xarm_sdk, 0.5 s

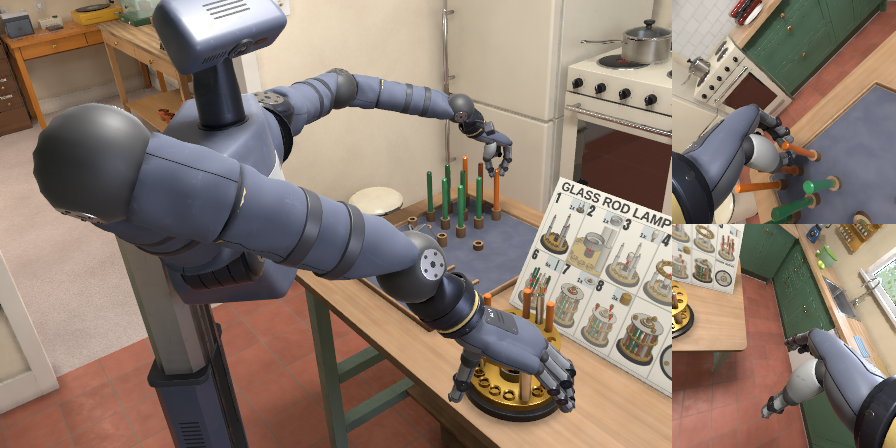R 413 -372 340, 0 0 -100, 100 0 0, 96, tips 15 -12 123, 21 106 124, 4 106 125, -13 107 122, -28 104 102. L 593 602 151, 0 0 -100, -91 -41 0, 8, tips 15 -33 125, 24 -57 125, 7 -56 126, -10 -40 66, -21 -39 59. Base. Camera 287 -917 892, -8 87 -49, 99 3 -11
right.set_servo_cartesian([413.4, -371.9, 340.1, -180.0, 0.0, 90.0])
right.set_gripper_position(850)
right.move_thumb(14.9, -11.9, 123.1)
right.move_index(21.1, 105.6, 124.2)
right.move_middle(3.9, 106.2, 125.3)
right.move_ring(-12.6, 106.7, 121.6)
right.move_little(-28.2, 104.4, 102.2)
left.set_servo_cartesian([593.5, 602.0, 151.4, 179.9, 0.3, -65.6])
left.set_gripper_position(73)
left.move_thumb(15.4, -33.1, 124.5)
left.move_index(23.6, -56.6, 125.4)
left.move_middle(6.5, -56.2, 125.7)
left.move_ring(-10.0, -40.2, 65.9)
left.move_little(-20.9, -38.7, 59.2)
base.move(0.0, 0.0, 0.0)

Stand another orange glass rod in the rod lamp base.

right.set_servo_cartesian([413.4, -371.9, 340.2, -180.0, 0.0, 90.0])
left.set_servo_cartesian([593.4, 602.1, 151.3, 179.9, 0.3, -65.6])
left.set_gripper_position(0)
left.move_thumb(16.3, -47.3, 119.7)
left.move_index(22.7, -51.5, 123.1)
left.move_middle(5.5, -50.0, 122.5)
left.move_ring(-10.0, -40.2, 62.9)
left.move_little(-20.9, -38.7, 56.2)
